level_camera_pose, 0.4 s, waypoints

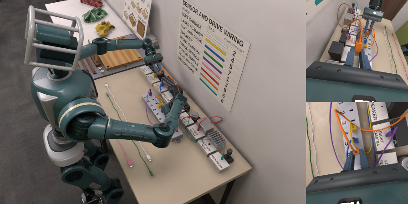R 79 1080 1036, -26 85 46, 88 2 48, 16. L 36 979 1270, 38 50 -78, -90 -1 -45, 16. Base. Camera 1167, 0 70 72, 100 0 0
R520770509474585546588502548016 L509745568538550422410499455016 B500500500

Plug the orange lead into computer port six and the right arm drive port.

R520771509475585546589501546000 L509745568538550422410499455000
